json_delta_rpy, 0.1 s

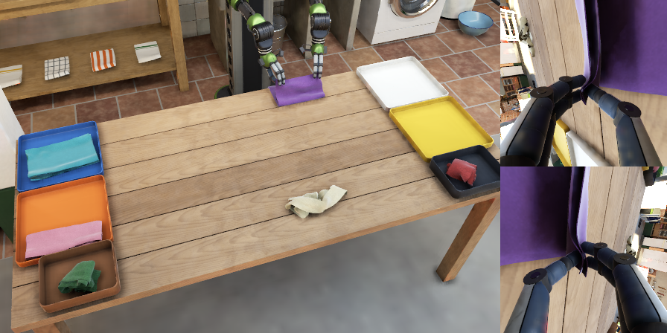R 609 -91 88, 73 26 -64, 60 21 77, 0, tips 0 -10 145, 12 5 147, -12 8 146. L 612 88 88, 72 -27 -64, -60 22 -77, 0, tips 0 9 146, 12 -6 147, -12 -5 147. Base. Camera 2173 -738 1393, -64 21 -74, 31 95 0

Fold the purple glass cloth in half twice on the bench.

{"right": {"position": {"x": 11.2, "y": -0.4, "z": 6.0}, "rotation": {"roll": 0.4, "pitch": -0.8, "yaw": 0.0}}, "left": {"position": {"x": 10.9, "y": -0.5, "z": 5.7}, "rotation": {"roll": -0.3, "pitch": -0.8, "yaw": 0.0}}}
